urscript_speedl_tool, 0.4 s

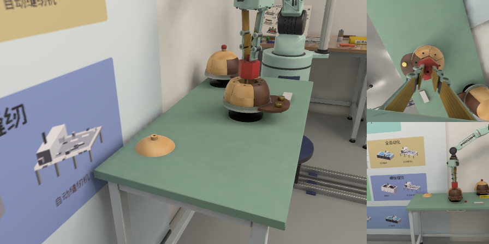R 243 258 1133, 0 100 1, -58 -1 81, 25. Base. Camera 512, -1 43 90, 100 2 0

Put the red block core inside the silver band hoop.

speedl(in_tool([0.000, 0.000, 0.100, 0.00, 0.00, 0.00]), a=5)
rq_move(255)
set_base([0.000, 0.000, 0.000])
